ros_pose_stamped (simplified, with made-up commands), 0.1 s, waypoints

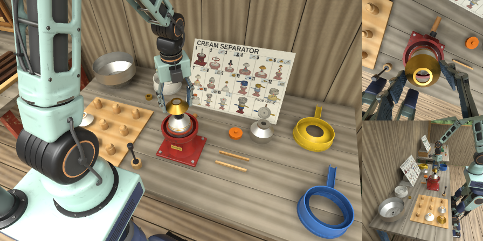R 416 -60 236, 0 0 -100, 63 -78 0, 79. Base. Camera -133 -340 815, 61 30 -73, 37 -93 -7
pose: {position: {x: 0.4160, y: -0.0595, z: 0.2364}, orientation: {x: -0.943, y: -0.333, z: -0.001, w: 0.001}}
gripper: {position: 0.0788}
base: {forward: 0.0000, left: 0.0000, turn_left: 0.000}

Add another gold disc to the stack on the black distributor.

pose: {position: {x: 0.4160, y: -0.0607, z: 0.2195}, orientation: {x: -0.943, y: -0.333, z: 0.002, w: 0.000}}
gripper: {position: 0.0711}
base: {forward: -0.0001, left: 0.0000, turn_left: 0.000}
